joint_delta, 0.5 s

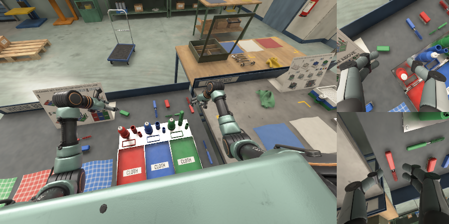R joints 22 16 78 25 -86 -83, 594 -309 122, 26 17 -95, 13 97 21, 42, tips 0 -30 145, 12 29 147, -12 29 147. L joints 17 19 105 37 -93 65, 575 254 249, 43 -30 -85, -58 -82 0, 61, tips 0 40 145, 12 -38 146, -12 -39 146. Torso joints 879. Base. Head -10 56. Camera 124 -12 788, 55 -10 -83, -17 -99 0

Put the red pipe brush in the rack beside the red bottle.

R571425368329517388499t500500500i500500500m500500500 L499501501501500501501t500500500i500500500m500500500 B500500500
